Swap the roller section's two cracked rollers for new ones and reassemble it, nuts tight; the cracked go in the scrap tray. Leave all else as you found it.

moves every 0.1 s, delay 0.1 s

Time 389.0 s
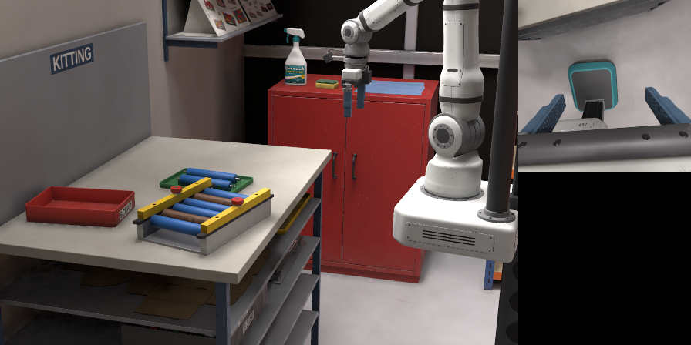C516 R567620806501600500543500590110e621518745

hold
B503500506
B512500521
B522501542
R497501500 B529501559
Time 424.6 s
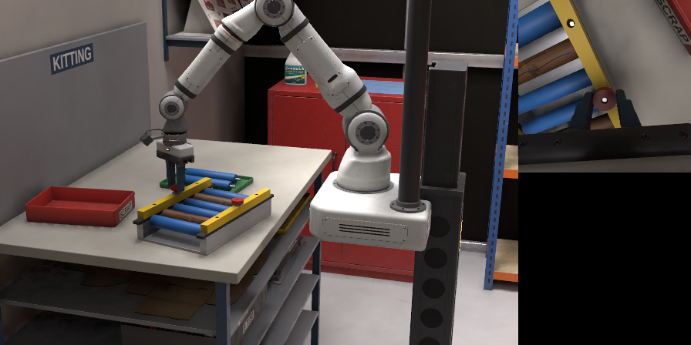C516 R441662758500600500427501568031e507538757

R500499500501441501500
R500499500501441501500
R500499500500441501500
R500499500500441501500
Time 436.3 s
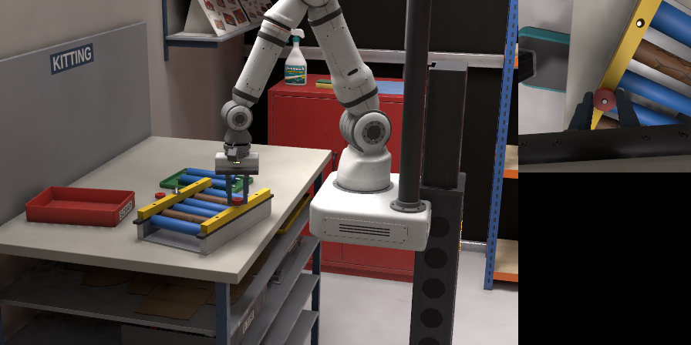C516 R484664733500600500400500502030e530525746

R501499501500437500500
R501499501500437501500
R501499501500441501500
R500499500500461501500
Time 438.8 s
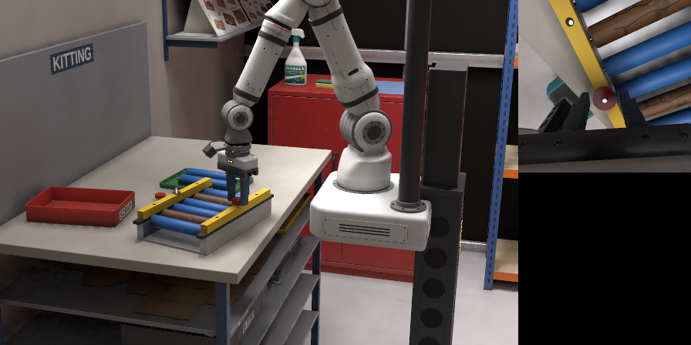C516 R484663734500600500443500582041e530525746

R500500500500563499500
R500500500499563499500
R500500500499563500500
R500500500500563500500
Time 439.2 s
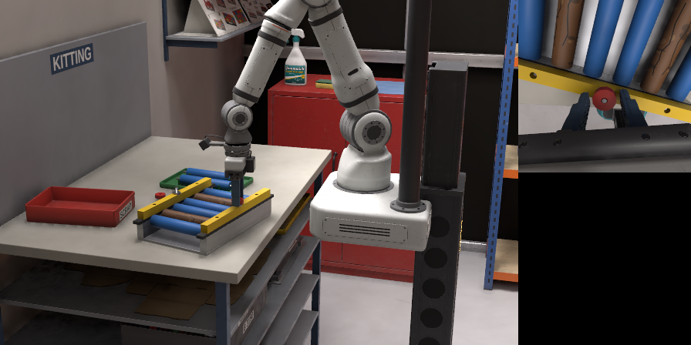C516 R484663734501600500526500597041e530525746

R500499500500563500500
R500500500500563500500
R500500500500563500500
R501500500500563500500
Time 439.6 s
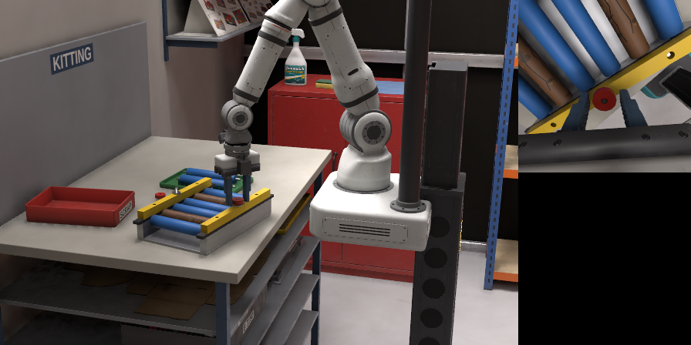C516 R484663734500600500591500542041e530525746

R500500500499563500500
R500500500499563500500
R500500500500559499480
R500499500500539499500
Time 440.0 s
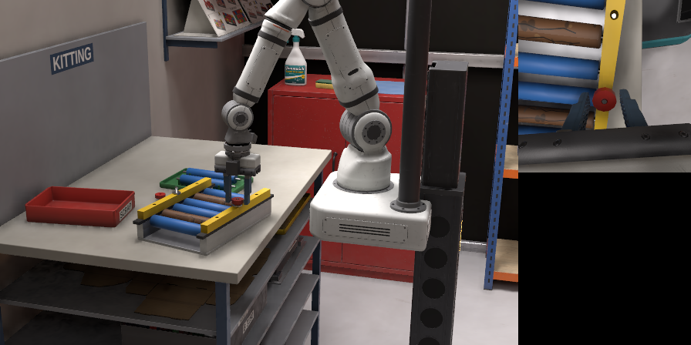C516 R484664734500600500590500457041e530525746

R500499500500516500500
hold
hold
hold
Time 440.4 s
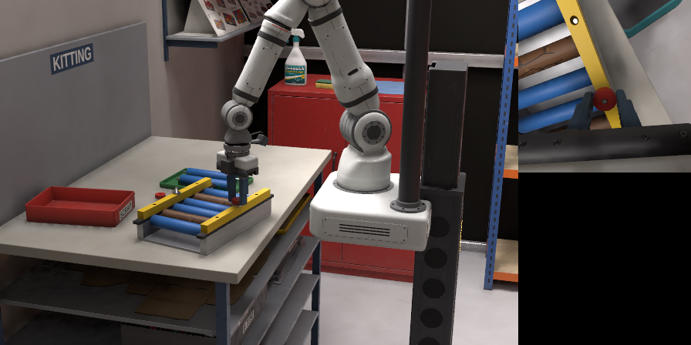C516 R484663734501600500571499429031e530525746

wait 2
R500500500500476501500
R500500500500452501500
R500500500500438501500
R500500500501437501500
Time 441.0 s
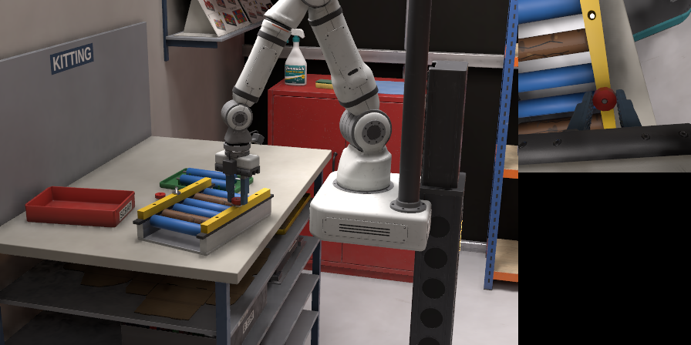C516 R484663734501600500589499454031e530525746

R501500500501437501500
R501500500500437501500
R501500500500437501500
R501500500500437501500
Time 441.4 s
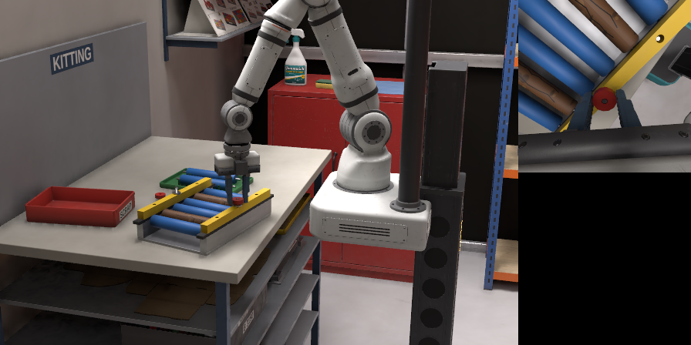C516 R484663734501600500592499539031e530525746

R501500500500437500500
R501500500500437500500
R501500500500437500500
R501500500500437500500
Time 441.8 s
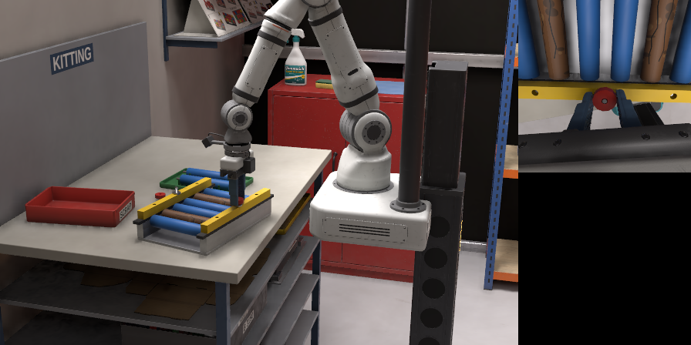C516 R484663734500600500530500595031e530525746

R501500500500437500500
R501500500500437500500
R501500500500437500500
R501500501500437500500
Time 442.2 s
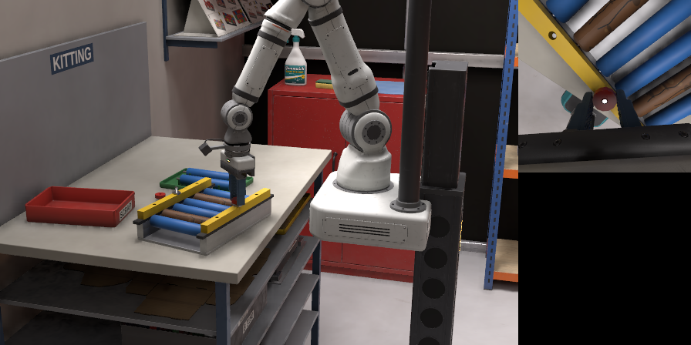C516 R484663733500600500446500584031e530525746

R501500501500437501500
R501500501500437501500
R501500501500437501500
R501500501501437501500
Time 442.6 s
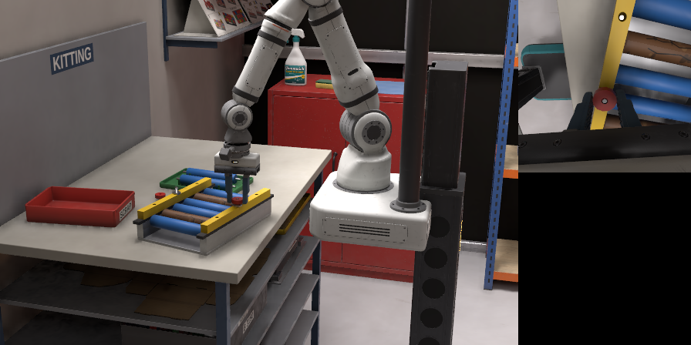C516 R484663733500600500401500513031e530525746

R501500501501437501500
R500500501500437501500
R500500501500437501500
R500500501500441501500
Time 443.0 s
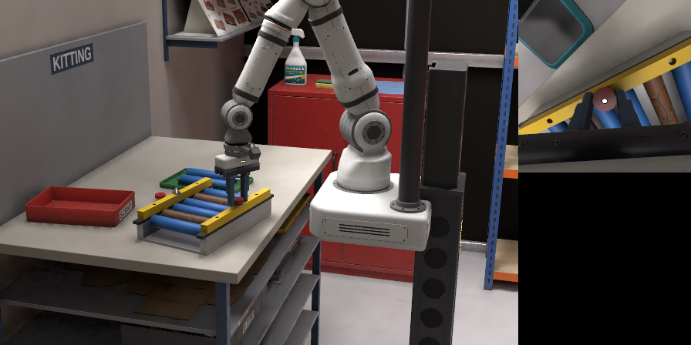C516 R484663733501600500426500432031e530525746

R500500501500461500500
R500500500500483500500
hold
hold
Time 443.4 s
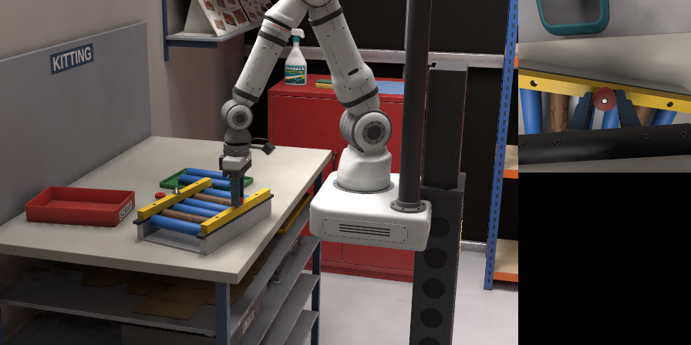C516 R484663733501600500474500403031e530525746

R500500500500501500510
R500500500500501500509
hold
hold
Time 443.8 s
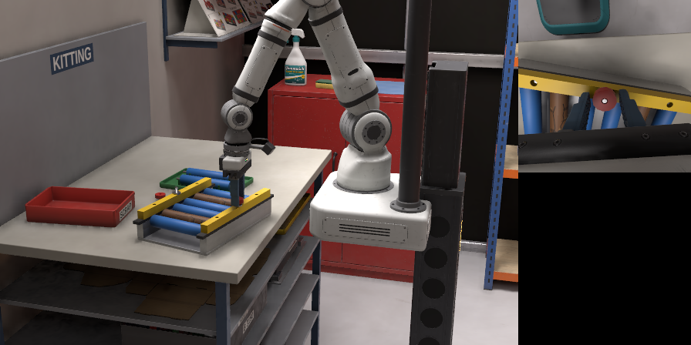C516 R484663733501600500474500403040e530525746

R500499500500504500500
R500499500500524500500
R500500500500546500500
R500500500500560500500
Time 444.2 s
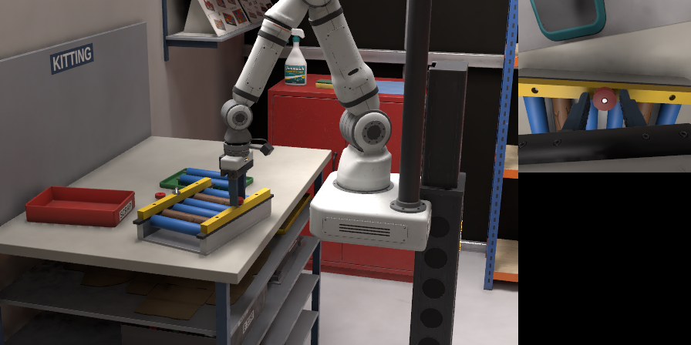C516 R484663733500600500455500411040e531525746

R500500500500563500500
R500500500500563500500
R501500500500563500500
R501500500500563500500
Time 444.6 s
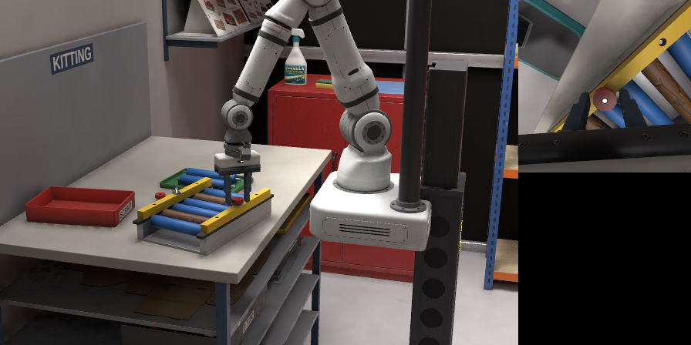C516 R484663733500600500403500476040e531525746

R500500500500563500500
R500500500499563500500
R500500500499563500500
R500499501500563500500
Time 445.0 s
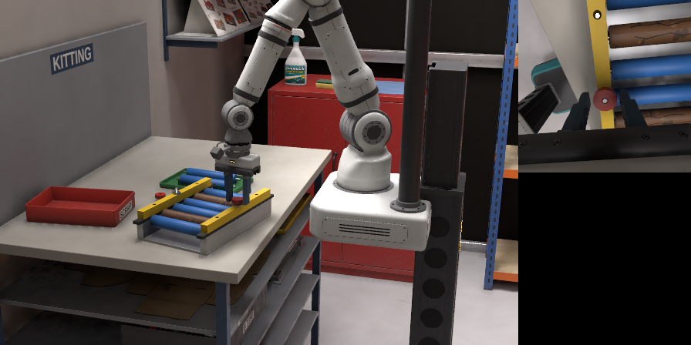C516 R484663733500600500420500559040e531525746

R500499501500563499500
R500500500499563499500
R500500500499563500500
R500500500500563500500
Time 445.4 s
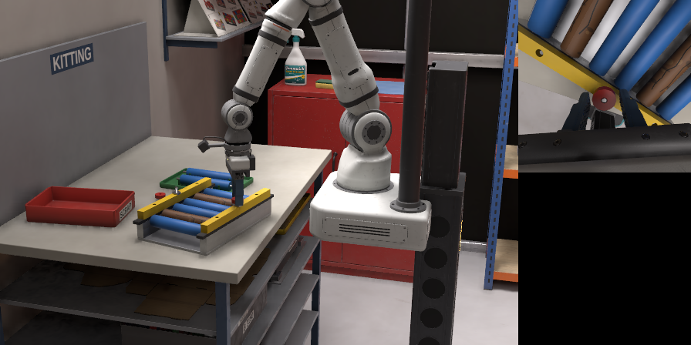C516 R484663734500600500494500600040e531525746

R500500500500563500500
R500500500500563499500
R500500500500563500500
R500500500500563500500
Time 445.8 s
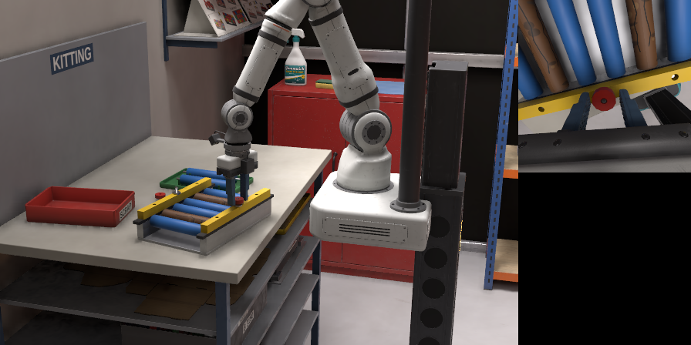C516 R484663734501600500573499569040e531525746

R501500499499563500500
R500500500499563500500
R500500500500563500500
R500500500500563500500
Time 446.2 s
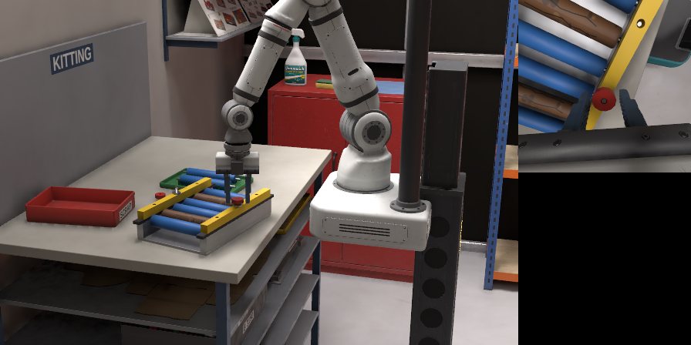C516 R484663734500600500599500489040e531525746

R500499500500559500480
R500499500500538500500
R500500500500516500500
hold
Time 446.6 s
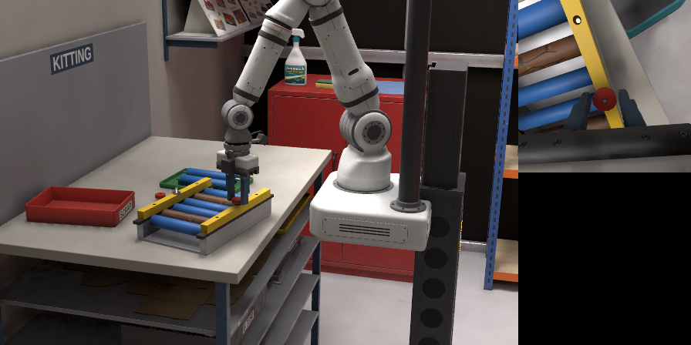C516 R484663734500600500571500430034e531525746

hold
hold
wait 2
R500500500500476500500
R500500500500451500500
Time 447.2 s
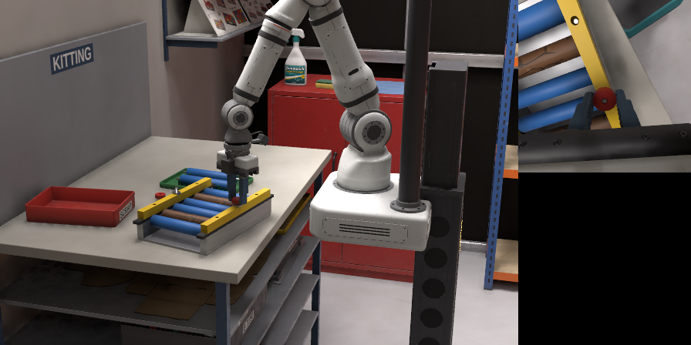C516 R484663734500600500571500429030e531525746

R500500500500438500500
R500500500500437500500
R501500500500437500500
R501500500500437500500
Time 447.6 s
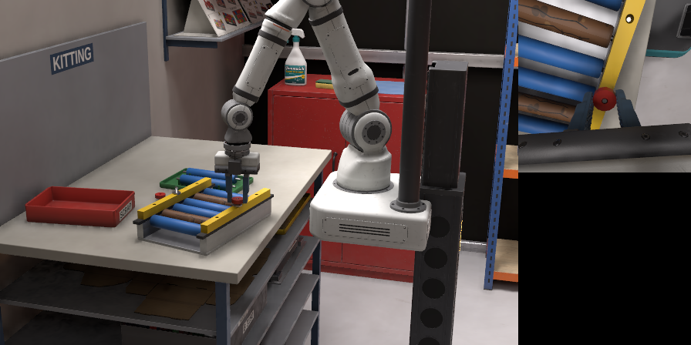C516 R484663734500600500599500485030e531525746

R501500500500437500500
R501500500500437501500
R501500500500437501500
R501500500500437501500
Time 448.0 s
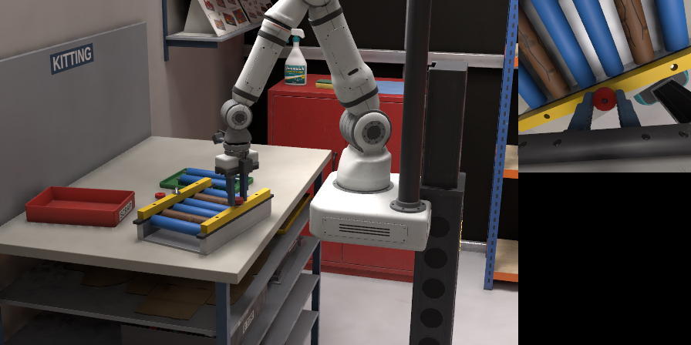C516 R484663734501600500567500574030e531525746

R501500500500437500500
R501500500500437500500
R501500500500437500500
R501500500500436500500
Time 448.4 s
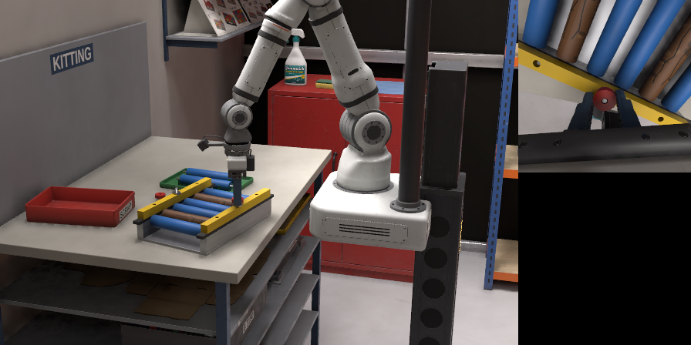C516 R484663733500600500487500599030e531525746

R501500501500436500500
R501500501500437501500
R501500501500437501500
R501500501501437500500
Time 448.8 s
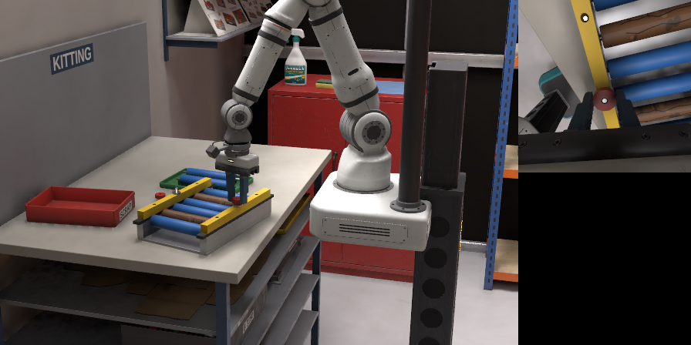C516 R484663733501600500422501562030e531525746

R501500501501437500500
R501500501501437501500
R501500501500437501500
R501500501500437500500
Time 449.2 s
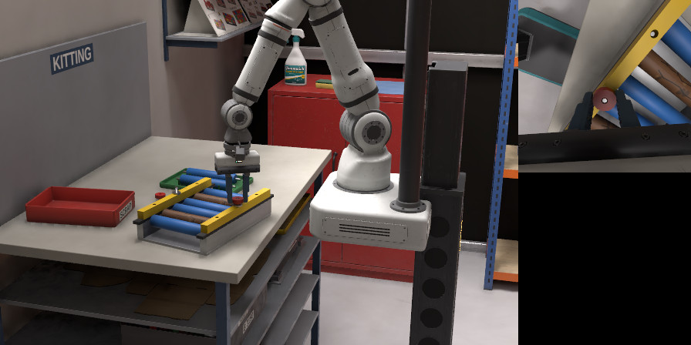C516 R484663733501600500402501480030e531525746

R501500500501437500500
R501500500501441501500
R501500500500461500500
R501500500500483500500
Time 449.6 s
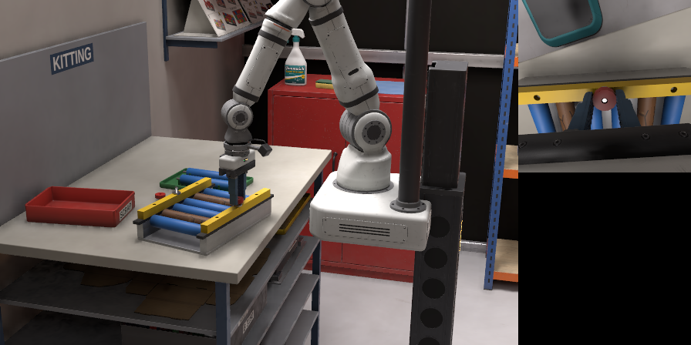C516 R484663733500600500460500408030e531525746

R500500501
hold
hold
R500500501500500500511
hold
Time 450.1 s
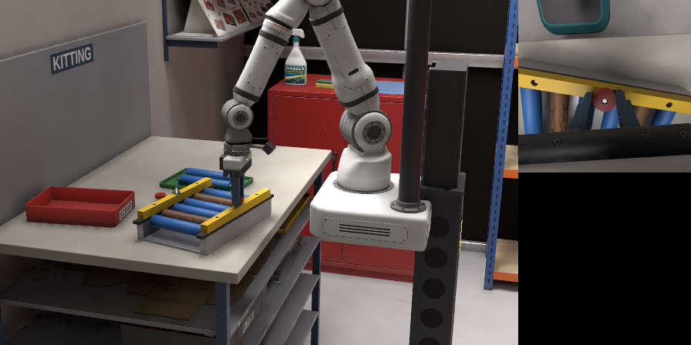C516 R484663733500600500475500403029e531525746

hold
hold
R500500499500514500500
R500500500500537500500
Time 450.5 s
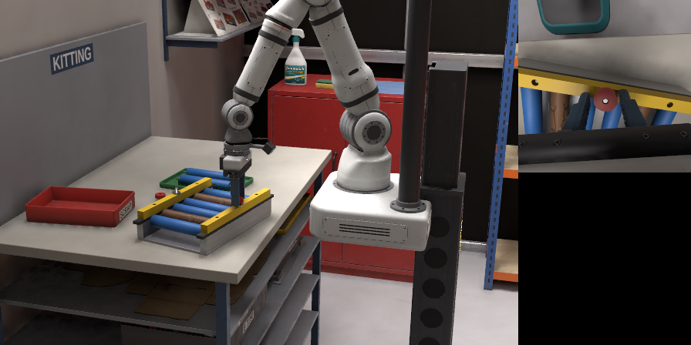C516 R484663734500600500475500403040e531525746

R500499500500555500500
R500499500500562500500
R500500500499563500500
R500500500499563500500
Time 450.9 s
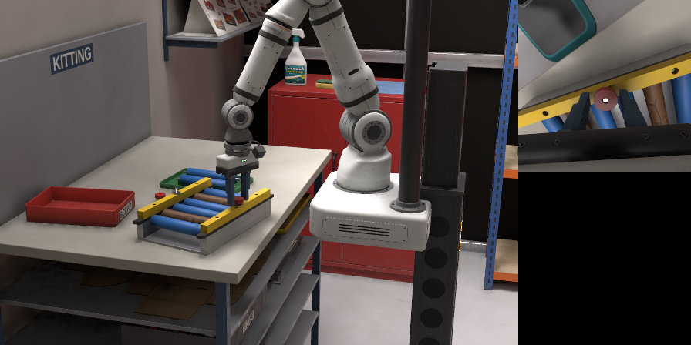C516 R484663734500600500422500438040e531525746

R500500500500563500500
R500500500500563499500
R500500500500563499500
R500500500500563500500
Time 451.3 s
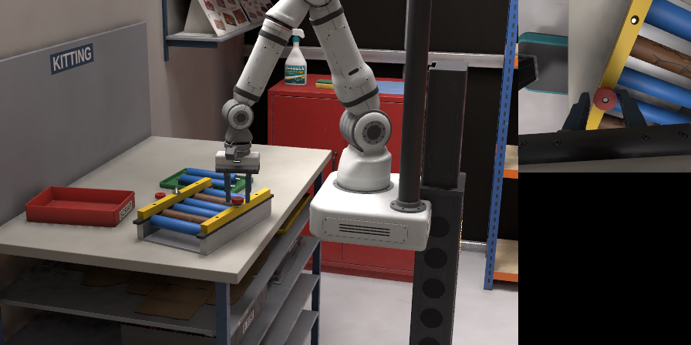C516 R484663734500600500402500520040e531525746

R500500500500562500500
R500500500500563500500
R500500500499563500500
R500500500499563500500
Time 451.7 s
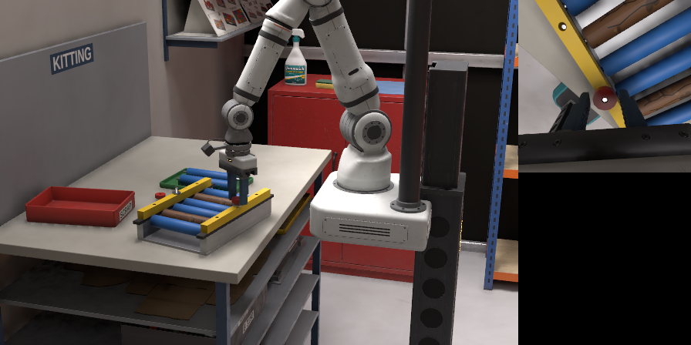C516 R484663734500600500452500588040e531525746

R500499500499563500500
R500499500500563499500
R500500500500563499500
R500500500500563500500
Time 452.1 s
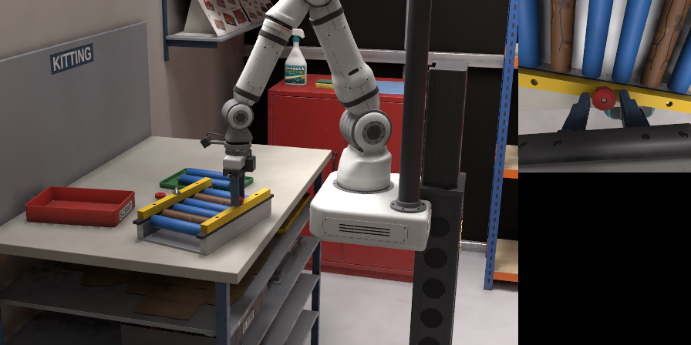C516 R484663734500600500536500593040e531525746

R500500500500563500500
R500500500499563500500
R500500500499563500500
R500500500500563500500
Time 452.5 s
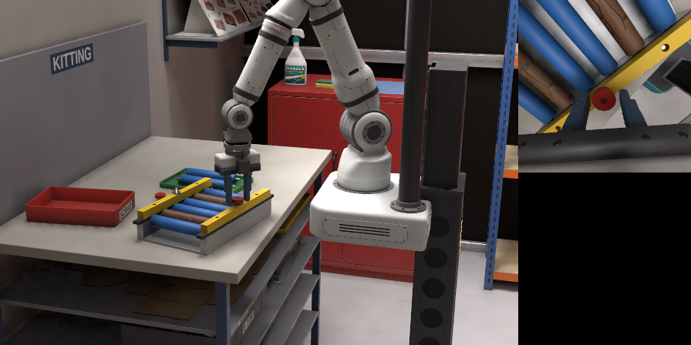C516 R484663734500600500595500532040e531525746

R500499500500563500500
R500500500500563500500
R500500500500550500480
R500500500500527500500
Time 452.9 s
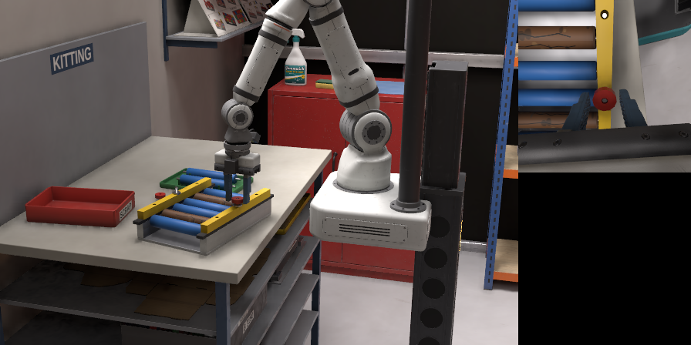C516 R484663734500600500585500448040e531525746

hold
hold
hold
hold
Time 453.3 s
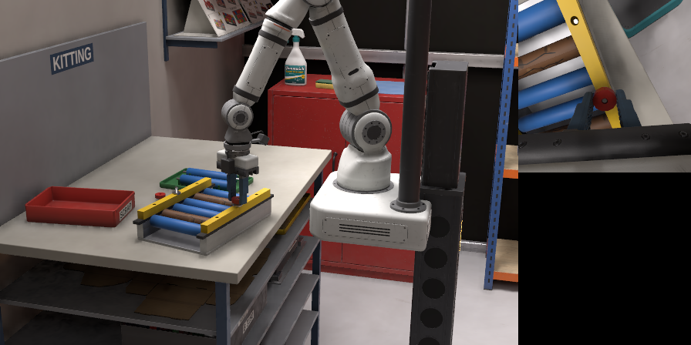C516 R484663734500600500571500429030e531525746

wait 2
R500500500500476500500
R500500500500451500500
R500500500500438500500
R500500500500437500500
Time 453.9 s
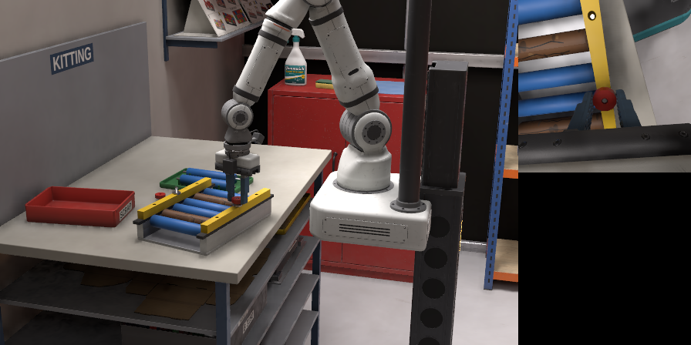C516 R484663734500600500589500454030e531525746

R501500500500437500500
R501500500500437500500
R501500500500437500500
R501500500500437500500
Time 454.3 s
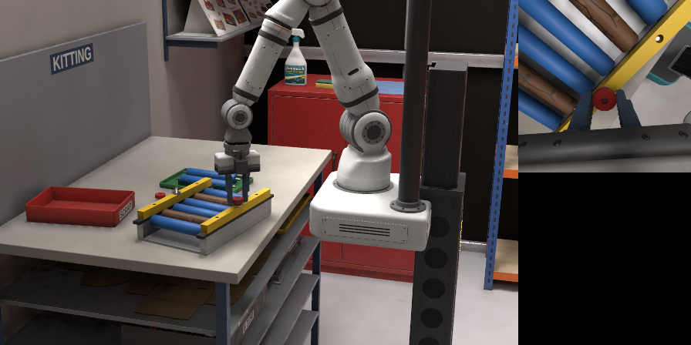C516 R484663734500600500592500539030e531525746

R501499500500437501500
R501499500500437501500
R501499500500437501500
R501499500500437500500
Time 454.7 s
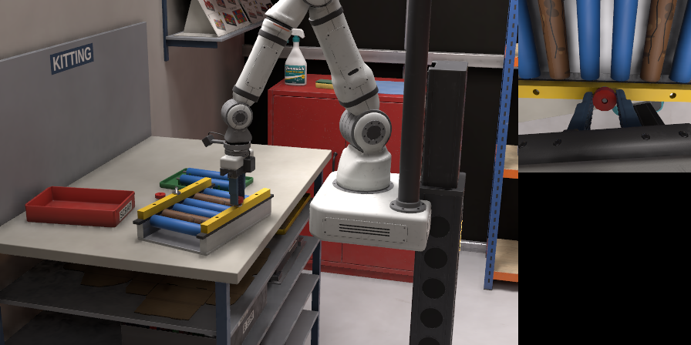C516 R484663734500600500530500595030e531525746

R501499500500437500500
R501499500501437500500
R501499501501437500500
R501499501500436500500
